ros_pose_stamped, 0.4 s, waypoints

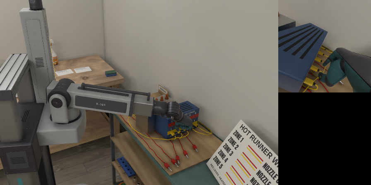R 679 -24 946, -7 22 -97, 95 31 0, 9, tips 15 28 122, 15 69 123, 7 35 85, -8 31 78, -18 32 70. Base. Camera 249 -1257 1884, 13 87 -48, 99 -14 1
pose: {position: {x: 0.6786, y: -0.0241, z: 0.9461}, orientation: {x: -0.582, y: -0.805, z: -0.067, w: 0.093}}
gripper: {position: 0.0085}
thumb: {thumb_x: 0.0151, thumb_y: 0.0284, thumb_z: 0.1216}
index: {index_x: 0.0152, index_y: 0.0687, index_z: 0.1228}
middle: {middle_x: 0.0066, middle_y: 0.0352, middle_z: 0.0854}
ring: {ring_x: -0.0083, ring_y: 0.0307, ring_z: 0.0776}
little: {little_x: -0.0180, little_y: 0.0322, little_z: 0.0699}
base: {forward: 0.0000, left: 0.0000, turn_left: 0.000}

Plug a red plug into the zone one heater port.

pose: {position: {x: 0.6884, y: -0.0503, z: 0.9578}, orientation: {x: -0.744, y: -0.658, z: -0.089, w: 0.080}}
gripper: {position: 0.0093}
thumb: {thumb_x: 0.0157, thumb_y: 0.0281, thumb_z: 0.1218}
index: {index_x: 0.0149, index_y: 0.0674, index_z: 0.1227}
middle: {middle_x: 0.0066, middle_y: 0.0358, middle_z: 0.0863}
ring: {ring_x: -0.0083, ring_y: 0.0315, ring_z: 0.0782}
little: {little_x: -0.0174, little_y: 0.0327, little_z: 0.0706}
